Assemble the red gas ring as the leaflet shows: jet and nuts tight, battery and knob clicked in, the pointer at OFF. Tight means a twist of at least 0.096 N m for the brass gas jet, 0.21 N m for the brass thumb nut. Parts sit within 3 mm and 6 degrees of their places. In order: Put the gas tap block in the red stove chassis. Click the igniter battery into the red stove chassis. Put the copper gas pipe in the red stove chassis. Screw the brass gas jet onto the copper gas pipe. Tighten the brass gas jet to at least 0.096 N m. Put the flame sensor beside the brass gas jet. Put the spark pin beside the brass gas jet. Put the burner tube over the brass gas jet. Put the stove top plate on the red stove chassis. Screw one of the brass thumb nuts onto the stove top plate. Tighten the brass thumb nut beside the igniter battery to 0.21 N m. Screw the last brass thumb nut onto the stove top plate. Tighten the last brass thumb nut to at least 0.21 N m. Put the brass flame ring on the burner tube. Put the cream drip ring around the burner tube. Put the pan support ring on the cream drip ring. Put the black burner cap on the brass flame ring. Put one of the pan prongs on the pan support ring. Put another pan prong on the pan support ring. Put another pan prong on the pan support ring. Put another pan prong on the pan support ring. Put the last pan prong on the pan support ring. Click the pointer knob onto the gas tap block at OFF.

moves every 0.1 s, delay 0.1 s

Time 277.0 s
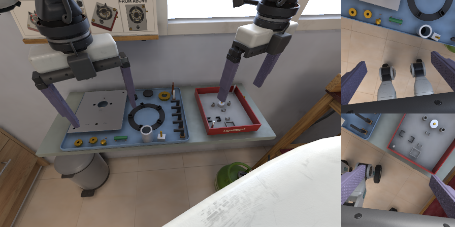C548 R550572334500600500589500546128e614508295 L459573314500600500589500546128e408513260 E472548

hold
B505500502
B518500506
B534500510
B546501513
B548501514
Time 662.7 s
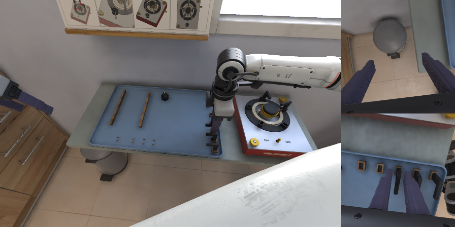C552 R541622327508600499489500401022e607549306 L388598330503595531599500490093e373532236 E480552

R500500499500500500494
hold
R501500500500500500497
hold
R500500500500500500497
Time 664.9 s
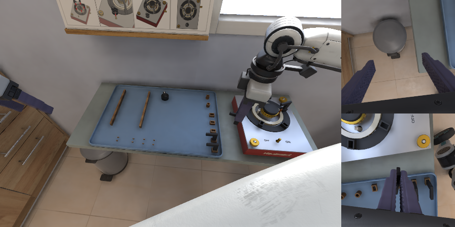C552 R560604325502600499459500409007e623539289 L388598330503595531599500490093e373532236 E480552

R537489497501517501500
R537490497501516501500
R536495499500515500500e511495471
R535500501500514499500
R534502502500513499500
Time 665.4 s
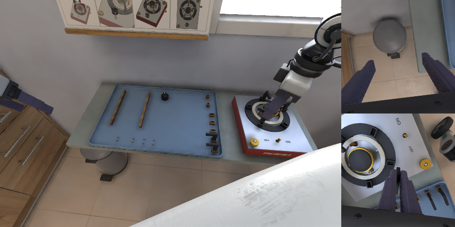C552 R582599324500600500431499428007e633533267 L388598330503595531599500490093e373531236 E480552

R534502502500512500500
R534503502500512500500
R533503501500512499500e503499484
R522504501500508499500
R509505501500504500500
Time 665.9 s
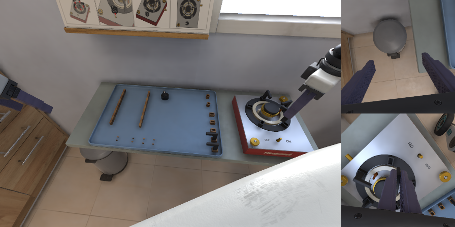C552 R600600325500600499416500445007e635531258 L388597330503595531599500490093e373531236 E480552

R504505501500502500500
R504505500500502499500
R504505500
R503505501500501500500
R502503501
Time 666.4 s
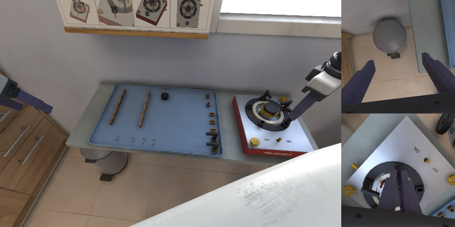C552 R602603325500600499414500449007e635530258 L388597330503595531599500490093e373531236 E480552

hold
hold
R500501499
hold
R500501500
R499501500
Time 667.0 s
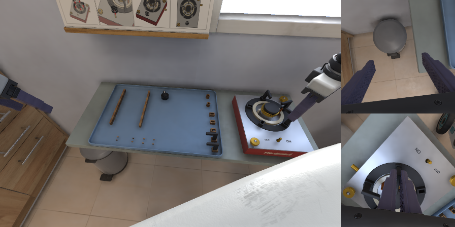C552 R602604325500600499414500449007e635530258 L388597330503595531599500490093e373531236 E480552

R499501500
R500501500
R500501500
R500501500
hold
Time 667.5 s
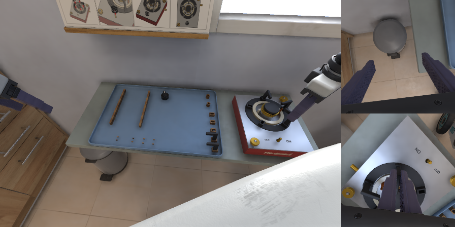C552 R602604325500600499414500449007e635530258 L388597330503595531599500490093e373531236 E480552

hold
R500503500
R500504500
R500505500
R500507500
R500508500
R500509500
R500511500
R500512500
hold
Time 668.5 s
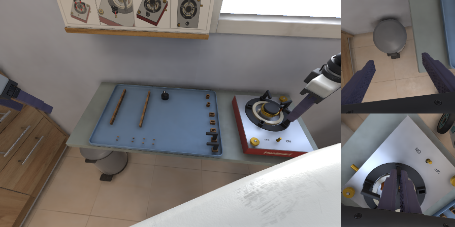C552 R603604326500600500414500449007e635530259 L388597331503595531599500490093e373531236 E480552

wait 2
R500510500
R500508500
R500506500
R500504500
R500503500
R500501500
hold
